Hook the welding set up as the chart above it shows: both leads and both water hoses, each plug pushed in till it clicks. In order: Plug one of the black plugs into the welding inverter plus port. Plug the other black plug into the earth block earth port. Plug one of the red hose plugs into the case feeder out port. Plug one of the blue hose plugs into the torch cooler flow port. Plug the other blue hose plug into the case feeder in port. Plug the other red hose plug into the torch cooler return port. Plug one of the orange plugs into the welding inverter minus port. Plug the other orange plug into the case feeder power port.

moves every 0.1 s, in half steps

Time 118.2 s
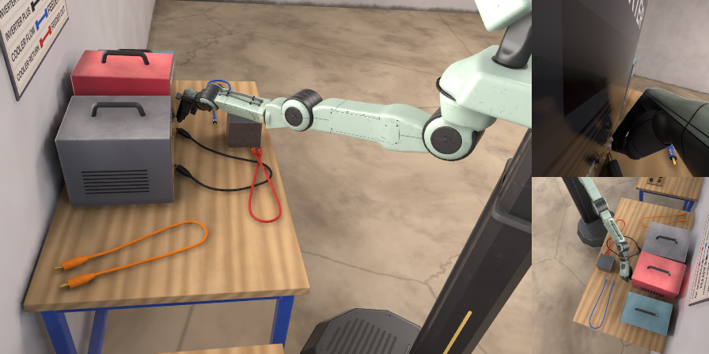C538 R436715611455588514489479597000t518546649i523561650m508552589r487548580e537652526

hold
hold
hold
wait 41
R504498502498502501500t502504499e509536495
R510496502498504501500t502501499i499504501
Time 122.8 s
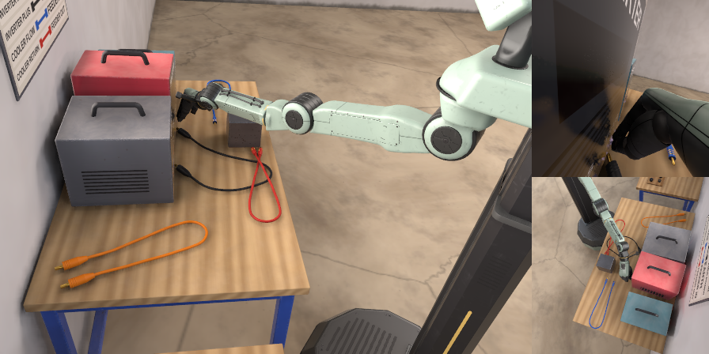C538 R437715612455588514490479597000t518546649i523561650m508552589r487548580e538655526

R513496500500506503500t502499499i499509501
R514494498498506504500t502498499i499508500
R520496496497508505500t502502500i500502500
R527494495497512508500t501499500i500503499
R533494490494516511500t500499500
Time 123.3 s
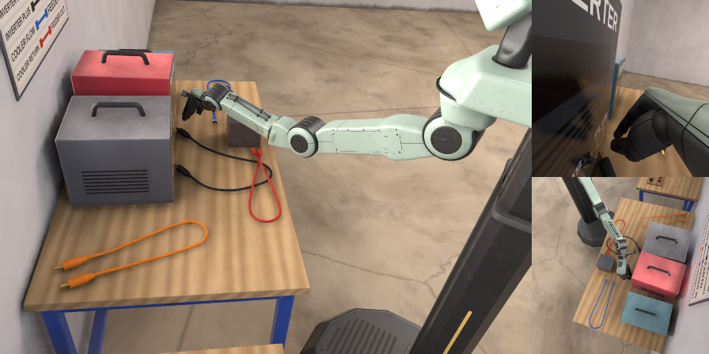C538 R443713611451586516500482598000t520546649i522566650m508552589r487548580e544672522

R530494482493520514500t500495500i499506500
R522498476493522514500t500498500i500502500
R515500474493522514500t500496500i499504500
R513502475493522514500t500498500i500501500
R515504474492522512500t500495500i499505500
